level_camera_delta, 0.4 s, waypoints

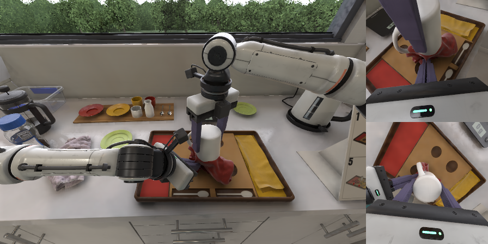R 77 330 309, 2 100 -1, 86 -1 51, 77. L 41 417 282, 50 73 46, 67 1 -74, 2. Base. Head -3 39. Camera 464, 0 63 78, 100 0 0

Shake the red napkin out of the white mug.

R499495501501500501490 L499510497499500501498 B500500500
